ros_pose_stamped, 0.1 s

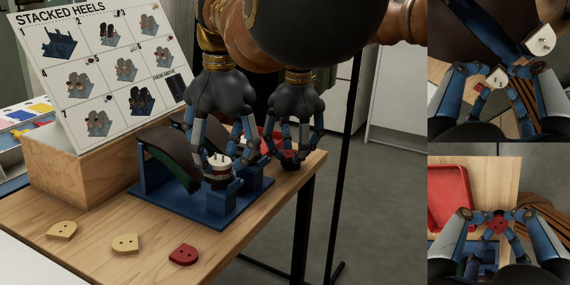R 358 -412 43, 0 0 -100, -64 77 0, 40, tips 0 -29 179, 29 0 179, 0 30 178, -31 0 179. L 420 -153 134, 0 0 -100, -9 -100 0, 63, tips 0 41 179, 41 0 178, 0 -42 179, -41 0 179. Camera 59 504 529, 45 -78 -44, -87 -49 -1
right_pose: {position: {x: 0.3584, y: -0.4123, z: 0.0428}, orientation: {x: -0.342, y: 0.940, z: 0.000, w: 0.001}}
right_gripper: {position: 0.0397}
right_thumb: {thumb_x: 0.0000, thumb_y: -0.0293, thumb_z: 0.1785}
right_index: {index_x: 0.0289, index_y: -0.0001, index_z: 0.1793}
right_middle: {middle_x: 0.0003, middle_y: 0.0300, middle_z: 0.1782}
right_ring: {ring_x: -0.0307, ring_y: 0.0004, ring_z: 0.1792}
left_pose: {position: {x: 0.4202, y: -0.1533, z: 0.1340}, orientation: {x: -0.999, y: 0.045, z: 0.001, w: 0.001}}
left_gripper: {position: 0.0627}
left_thumb: {thumb_x: 0.0000, thumb_y: 0.0408, thumb_z: 0.1787}
left_index: {index_x: 0.0413, index_y: 0.0002, index_z: 0.1785}
left_middle: {middle_x: 0.0001, middle_y: -0.0416, middle_z: 0.1793}
left_ring: {ring_x: -0.0407, ring_y: -0.0001, ring_z: 0.1786}

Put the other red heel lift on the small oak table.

right_pose: {position: {x: 0.3581, y: -0.4130, z: 0.0357}, orientation: {x: -0.342, y: 0.940, z: -0.001, w: 0.001}}
right_gripper: {position: 0.0249}
right_thumb: {thumb_x: 0.0000, thumb_y: -0.0207, thumb_z: 0.1745}
right_index: {index_x: 0.0137, index_y: -0.0002, index_z: 0.1722}
right_middle: {middle_x: 0.0002, middle_y: 0.0185, middle_z: 0.1734}
right_ring: {ring_x: -0.0153, ring_y: 0.0001, ring_z: 0.1728}
left_pose: {position: {x: 0.4202, y: -0.1529, z: 0.1302}, orientation: {x: -0.999, y: 0.045, z: 0.000, w: 0.000}}
left_gripper: {position: 0.0628}
left_thumb: {thumb_x: 0.0000, thumb_y: 0.0415, thumb_z: 0.1787}
left_index: {index_x: 0.0414, index_y: 0.0002, index_z: 0.1784}
left_middle: {middle_x: 0.0001, middle_y: -0.0412, middle_z: 0.1792}
left_ring: {ring_x: -0.0408, ring_y: -0.0001, ring_z: 0.1783}
